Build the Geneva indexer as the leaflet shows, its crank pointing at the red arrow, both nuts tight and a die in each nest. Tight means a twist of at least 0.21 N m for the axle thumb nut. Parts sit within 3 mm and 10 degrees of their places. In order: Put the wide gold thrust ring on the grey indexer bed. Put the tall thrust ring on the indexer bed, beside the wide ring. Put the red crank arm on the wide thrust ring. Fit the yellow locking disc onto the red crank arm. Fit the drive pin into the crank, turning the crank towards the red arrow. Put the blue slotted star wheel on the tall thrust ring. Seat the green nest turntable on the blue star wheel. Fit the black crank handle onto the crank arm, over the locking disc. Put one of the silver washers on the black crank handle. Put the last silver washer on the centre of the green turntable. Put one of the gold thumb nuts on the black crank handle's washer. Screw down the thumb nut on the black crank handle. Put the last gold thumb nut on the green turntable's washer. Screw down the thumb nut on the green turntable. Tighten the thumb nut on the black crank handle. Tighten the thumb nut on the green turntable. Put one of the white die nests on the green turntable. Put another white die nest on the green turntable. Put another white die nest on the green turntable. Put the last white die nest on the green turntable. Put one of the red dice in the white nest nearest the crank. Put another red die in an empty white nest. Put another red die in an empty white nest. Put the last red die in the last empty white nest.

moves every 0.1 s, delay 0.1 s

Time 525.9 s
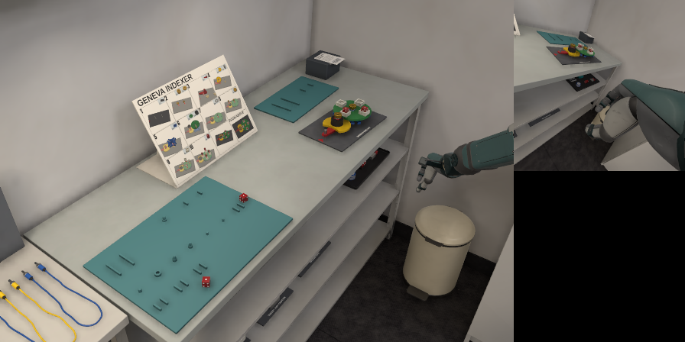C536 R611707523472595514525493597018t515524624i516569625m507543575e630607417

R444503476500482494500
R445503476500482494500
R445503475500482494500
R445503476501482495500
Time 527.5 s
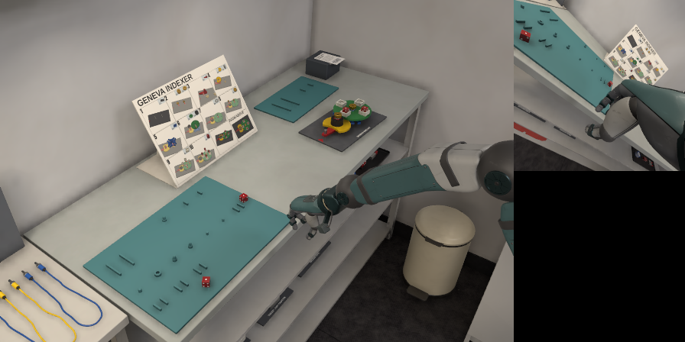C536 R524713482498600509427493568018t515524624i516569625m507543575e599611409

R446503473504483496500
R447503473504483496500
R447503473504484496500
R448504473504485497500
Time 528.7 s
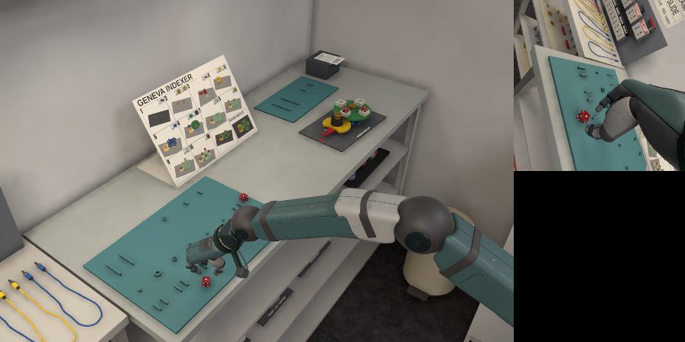C536 R466719454504597526401501512018t515524624i516569625m507543575e568635405

R499503499
hold
hold
hold
hold
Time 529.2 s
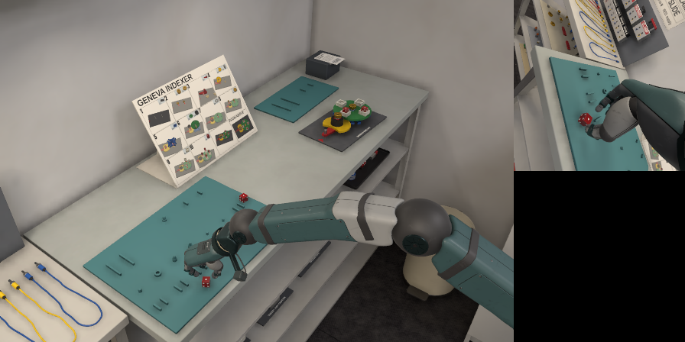C536 R466720454503597526401500512018t515524624i516569625m507543575e567637405

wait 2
R501500502
hold
R501499501
hold
R500500499
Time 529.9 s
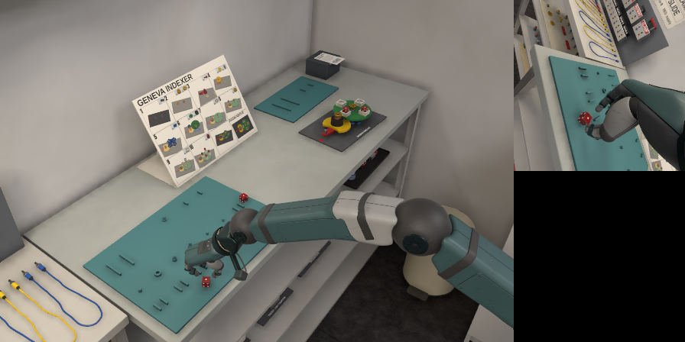C536 R466720454503597526401500512018t515524624i516569625m507543575e567637405

hold
R500506500
R500511500
R500512500500501501500
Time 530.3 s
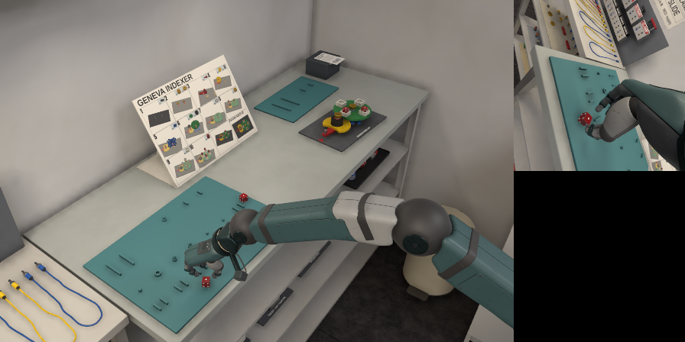C536 R466721454503597526401500512018t515524624i516569625m507543575e567637405

R500510500
R500508500500500500500
R500505500
R500502500
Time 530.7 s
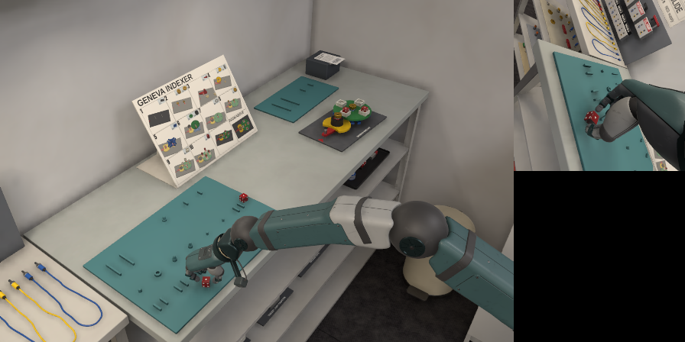C536 R466726454503597526401500513018t515524624i516569625m507543575e566639405

hold
Rt500505500i500495500
Rt500511500i500489500
Ri500489500
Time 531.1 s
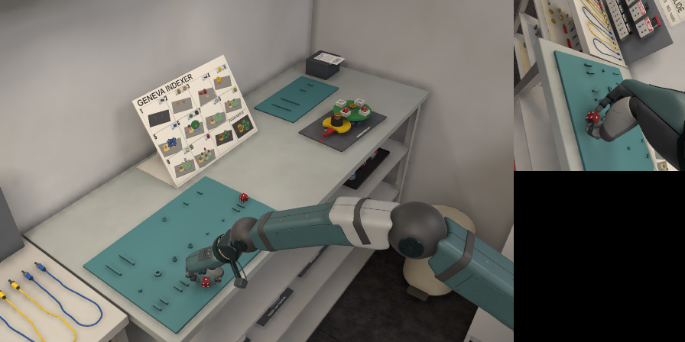C536 R466726454503597526401500512014t515526624i516567625m507543575e566639405

Rt500508501i500495500
Rt500499500i500498499
Rt500503499i501494498m500500498
Rt501507497i502490497m500500497
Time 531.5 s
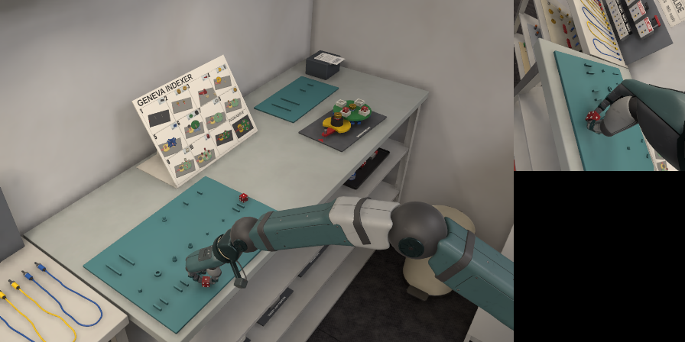C536 R466726454503597526401500512007t515530625i515562626m507543575e566639405

Rt501510497i502490497m500500497
Rt501511497i502489497m500500497
Rm500500497
Rm500500497
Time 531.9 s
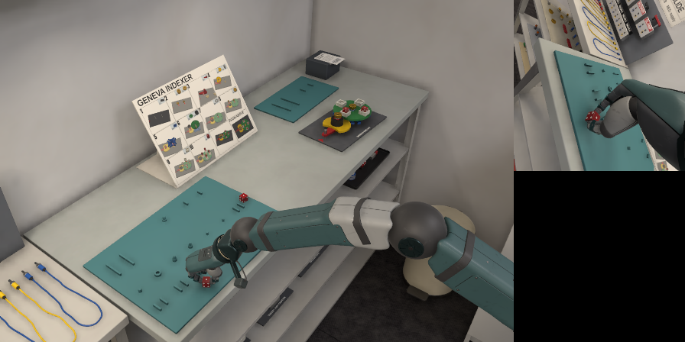C536 R466726454503597526401500512006t515531624i516560625m507543571e566639405

Rm500500497
hold
R500499500i501490497m500500497
R500495500
R501490501m500500497
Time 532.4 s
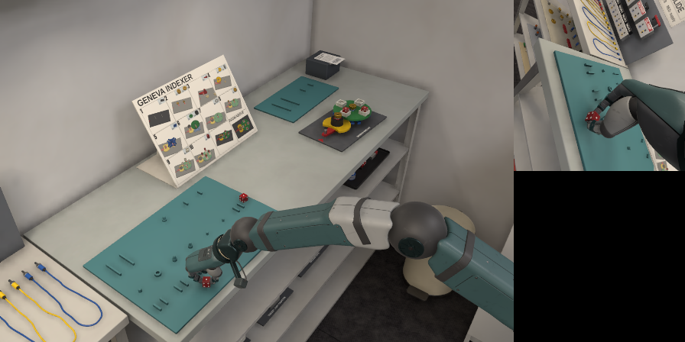C536 R466726454503597526401500512006t515531624i516560626m507544567e566639405

R503480509500501500500
R504472517500503500500
R505466523500504500500m500501498
R506466524500504500500
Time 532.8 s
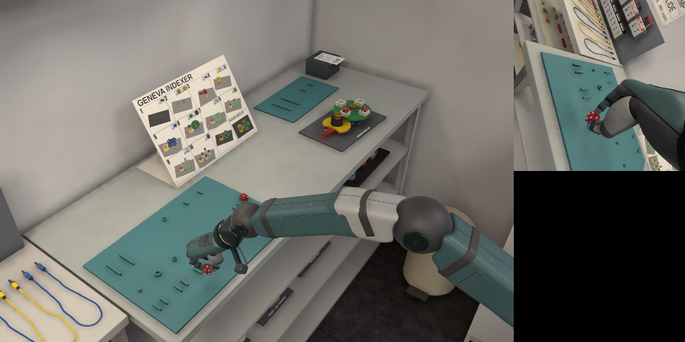C536 R467717459504597526401500515006t515531624i516560626m507544564e568636406

R506471522500503500500
R504478516500502500500
R503486511
R502493507500501500500
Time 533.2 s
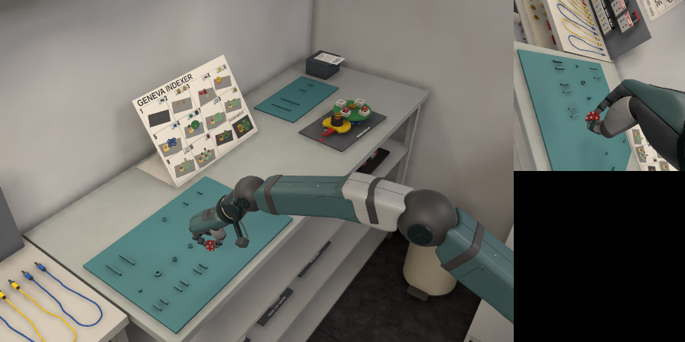C536 R469706467505597525402500519007t515531624i516560626m507545563e570635408

R501497503
hold
hold
B501500498
B506500494
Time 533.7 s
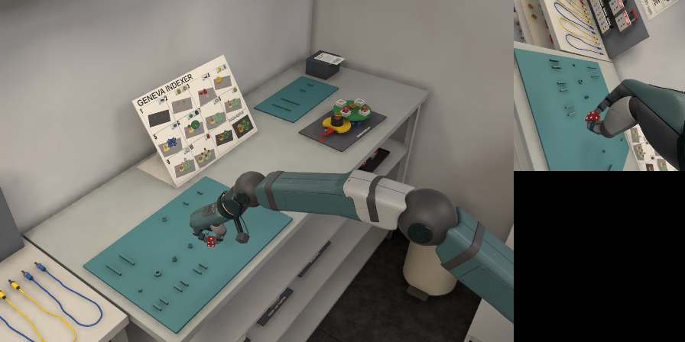C536 R469704468505597525402500520007t515531624i516560626m507545563e571635409

R500500501 B513500487
B521500481
B528499474
R500500501 B535499468
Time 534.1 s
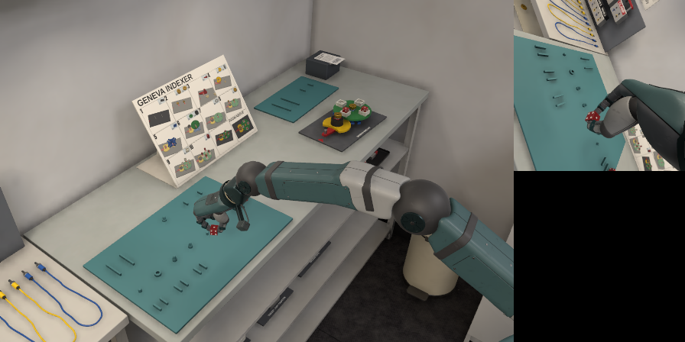C536 R471704481506597525403500524007t515531624i516560626m507545563e570635416

R501500502 B541499463
Rt502511497 B547498458
B553498451
B558497447
